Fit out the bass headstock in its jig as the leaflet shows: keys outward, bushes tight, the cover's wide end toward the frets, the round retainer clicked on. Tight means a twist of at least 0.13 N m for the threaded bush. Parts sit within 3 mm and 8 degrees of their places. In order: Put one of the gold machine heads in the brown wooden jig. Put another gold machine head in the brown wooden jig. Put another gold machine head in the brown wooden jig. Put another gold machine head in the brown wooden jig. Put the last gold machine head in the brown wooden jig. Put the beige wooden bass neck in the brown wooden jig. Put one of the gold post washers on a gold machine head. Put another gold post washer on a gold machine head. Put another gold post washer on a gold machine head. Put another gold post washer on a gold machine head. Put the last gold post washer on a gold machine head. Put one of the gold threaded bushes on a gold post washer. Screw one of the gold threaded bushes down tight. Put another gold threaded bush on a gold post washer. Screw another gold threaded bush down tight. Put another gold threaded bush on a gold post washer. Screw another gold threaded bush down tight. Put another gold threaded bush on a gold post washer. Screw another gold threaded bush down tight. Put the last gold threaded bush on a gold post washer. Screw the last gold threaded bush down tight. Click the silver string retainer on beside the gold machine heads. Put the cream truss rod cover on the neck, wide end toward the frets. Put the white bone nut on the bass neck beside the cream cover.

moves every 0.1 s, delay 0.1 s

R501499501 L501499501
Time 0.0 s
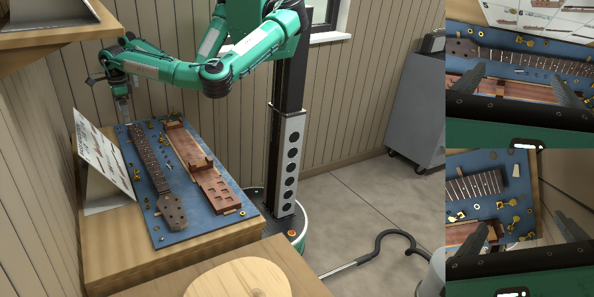C532 R383650652501600500459500591110e465630626 L406633521500600500459500591110e495588493

R501499501 B500500502
B500500508
B499501515
B498501523
B498502531
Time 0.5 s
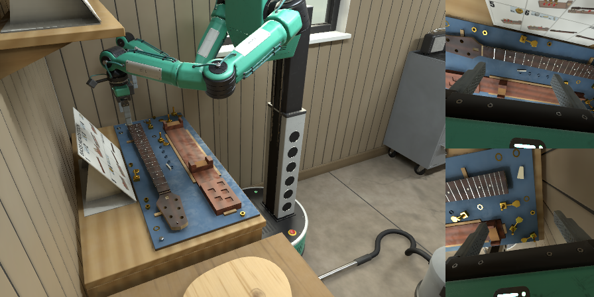C532 R382650647501600500456501590110e465630624 L409633517500600500456500590110e498588492

B498502537
B497502544
B496502551
B496503557
B496503563
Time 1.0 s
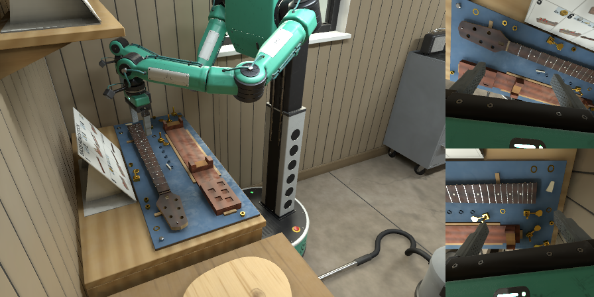C532 R382650622501600500444500583110e468630611 L428633497500600500444500583110e520588485

B495503568
L502499500 B495504572
B495504574
B495504578
B494504581
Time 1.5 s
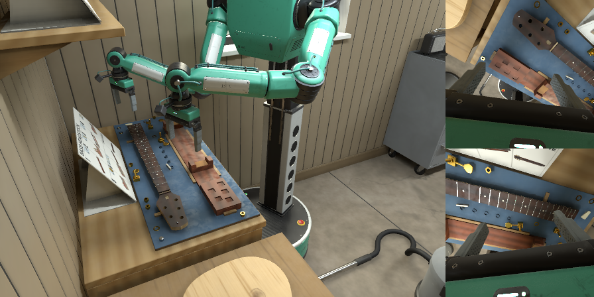C532 R394650572501600501422500563110e477630588 L473633466500600500422500563110e561588480

B494504582
B494504584
B495504582
B494504582
B494503581
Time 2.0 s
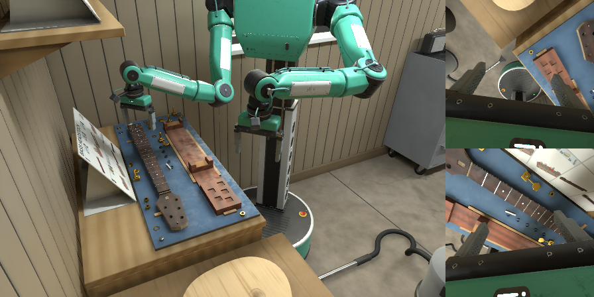C532 R421650525501600501407500536110e495630566 L530633448500600500407500536110e608588489

B495503579
B495504576
B495504572
B495503569
B496503564
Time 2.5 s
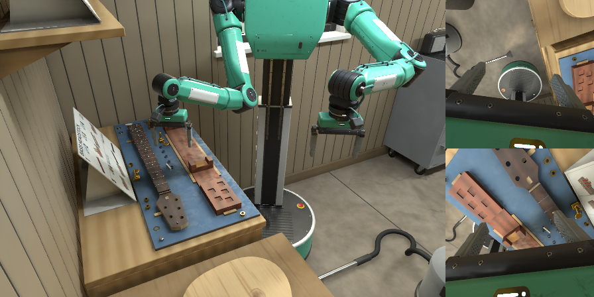C532 R458650490500600501400500508110e518630551 L585633448500600500400500507110e648588511

B496503557
B496503552
B497502547
B498502539
B498502532
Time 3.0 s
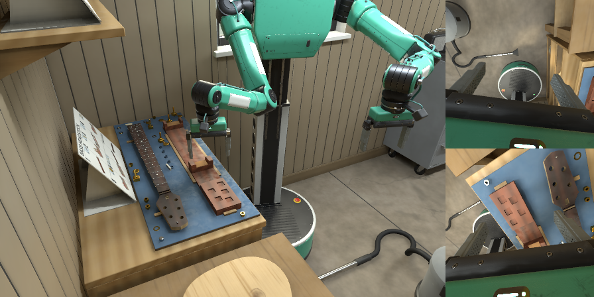C532 R487650475500600501401500489110e536630545 L619633457500600500401500489110e673588533

B498501525
B499500517
B499500510
hold
hold
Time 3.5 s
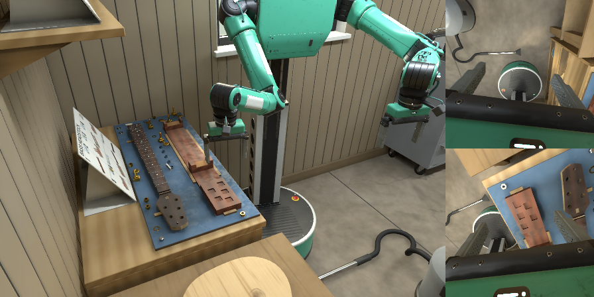C532 R501650469500600501402500480110e544630543 L634633463500600500402500480110e681588543

hold
hold
hold
R500500501 L500500502
R500505501e499505498 L500505502e497506498
R500513502e499513498 L499512501e497513498
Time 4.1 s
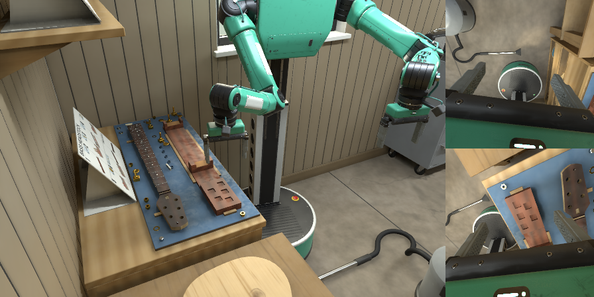C532 R501650469500600501402500480110e544630543 L634633463500600500402500480110e681588543

R499519501e499519498 L499519501e497519498
R499524501e499521499 L500524501e497523499
R500525501e499521500 L500525501e497523499
R500522501e500520499 L500522501e497521499
R500518501e500519498 L499518502e497520498
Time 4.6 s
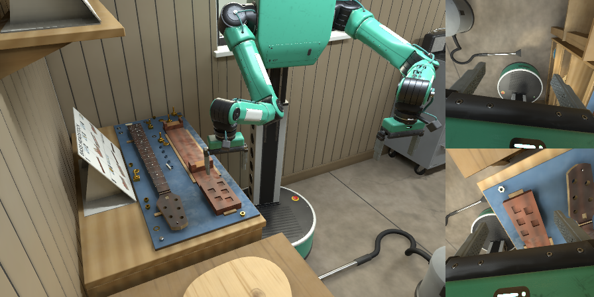C532 R501662469500600501402500480110e544640544 L633645463500600500402500480110e680598544

R500520502e499520498 L500519502e497521499
R500520502e499520499 L500519501e497520498
R500519501e499519498 L500520501e497520498
R500518501e499519498 L499519501e497520498
R499519501e499519498 L499518501e497519498
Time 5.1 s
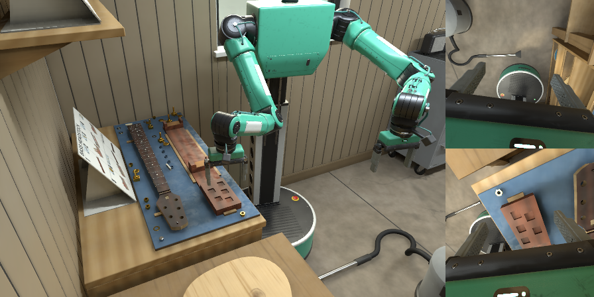C532 R501674469500600501402500480110e544651544 L633657463500600500402500480110e680610544

R499518501e499519498 L500517501e498519498
R500513501e499518496 L500513502e498518498
R500506501e500510496 L500506502e498510498
hold
hold
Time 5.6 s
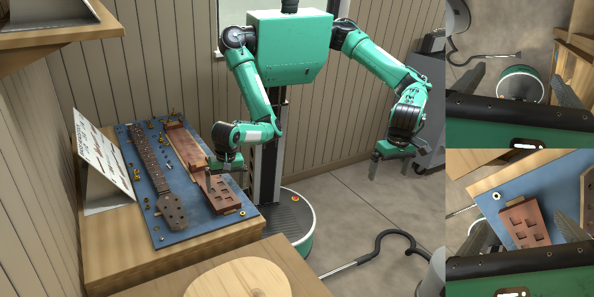C532 R501681469500600501402500480110e544661543 L633664463500600500402500480110e681619543

hold
hold
hold
R499499501
R495500501499500501500 L499499501
R488502502499499502500
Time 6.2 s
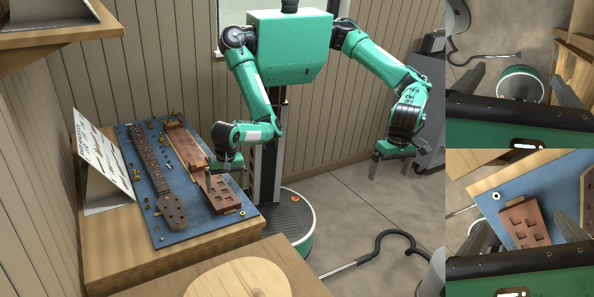C532 R501681469500600501402500480110e544660543 L633664463500600500402500480110e681619543

R481503503498498503500e485508501
R475504503498498503500e479511503
R469505504497497505500e474512505
R463505504496496506500e470513507
R458504506496495507500e465515509
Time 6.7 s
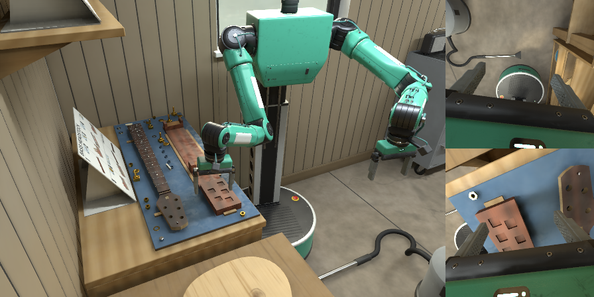C532 R487683470493600496403492476110e535665545 L633664463500600500402500480110e681619543

R453503507496495509500e460515511
R450502508497493510500e456515515
R447504513498491509500e451515520
R444511522499489507500e448515528
R443517531501487505500e445514536
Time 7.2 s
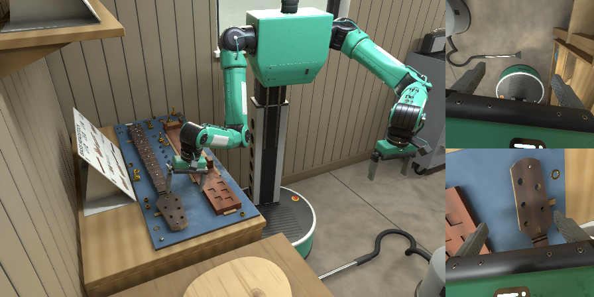C532 R460686475478597489410476464110e512674553 L633664463500600500402500480110e681619543

R443518536503485504500e442511542
R445513538504484504500e441505543
R445507539504483504500e439498546 L501499501
R448501538504483503500e440491546
R453497539505482502500e442486546
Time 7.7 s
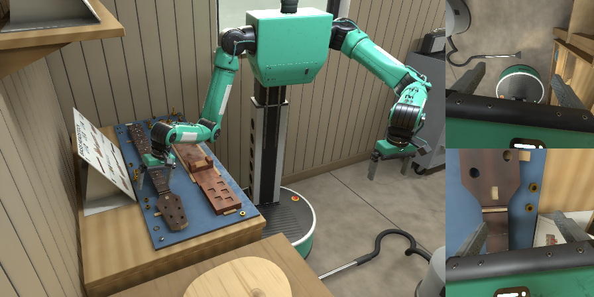C532 R429693493474596488427472438110e480678576 L633664463500600500402500480110e680619543

R459495540506482500500e446481545
R464491538506482499500e451476542
R468486535505481498500e453471539
R473482531505481498500e455467535
R479479526505482498500e459464529
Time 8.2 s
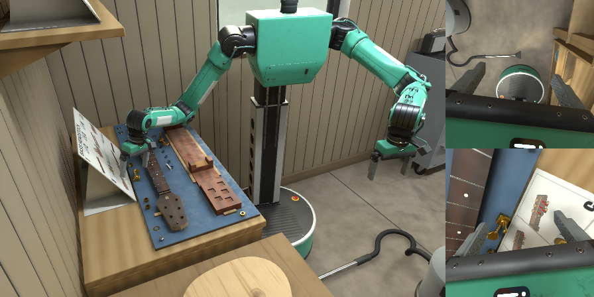C532 R407688513479597489453481414110e450667600 L633664463500600500402500480110e680619543

R484477521505481498500e462461524
R489476516505481497500e465460519
R494476512505482497500e468460514
R499476508504483497500e472462509
R503477506504483496500e476463505
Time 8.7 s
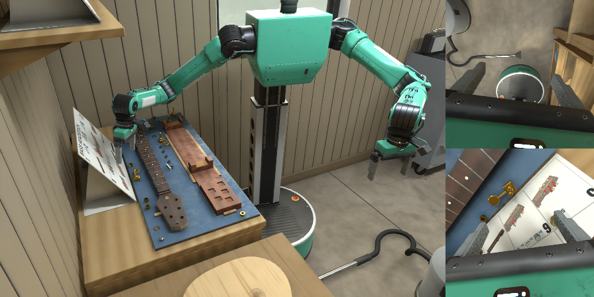C532 R400676521487599493486491401110e430646613 L633664463500600500402500480110e680619543

R505479504504484496500e479465502
R507482501504486496500e482468499
R508485500503488496500e485472497
R508487500503489496500e488476496
R509489500502490497500e490479495
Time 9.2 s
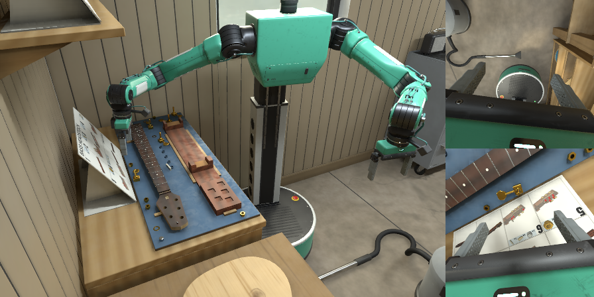C532 R403667522496600497513498401110e420628615 L633664463500600500402500480110e680619543

R508491500502492497500e492483494
R507493500501495498500e495489496
R505495500501497499500e496492496
hold
hold
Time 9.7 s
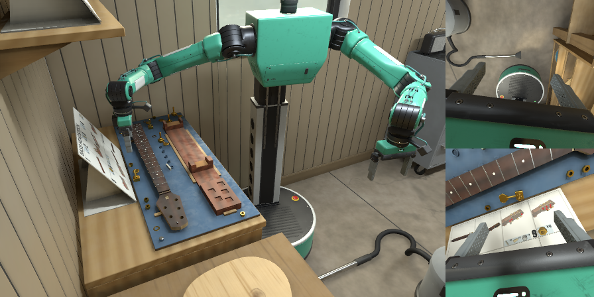C532 R406663521500600500524500403110e416620613 L633664463500600500402500480110e680619543

hold
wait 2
R502497502
hold
R501498502
hold
